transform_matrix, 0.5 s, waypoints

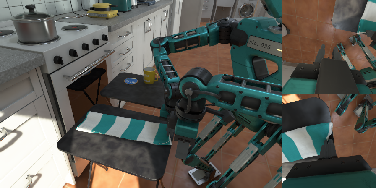R 395 -94 613, 0 0 -100, -72 69 0, 3. L 502 103 766, 1 0 -100, -70 -72 0, 28. Camera 756 357 1160, -37 -76 -53, -90 43 1
right matrix: -0.689 -0.724 0.004 0.395 -0.724 0.689 0.001 -0.094 -0.004 -0.002 -1.000 0.613; gripper: 0.003
left matrix: 0.715 -0.699 0.006 0.502 -0.699 -0.715 0.000 0.103 0.004 -0.004 -1.000 0.766; gripper: 0.028

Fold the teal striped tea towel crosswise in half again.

right matrix: -0.682 -0.732 0.004 0.372 -0.732 0.682 -0.004 -0.075 0.000 -0.005 -1.000 0.697; gripper: 0.000
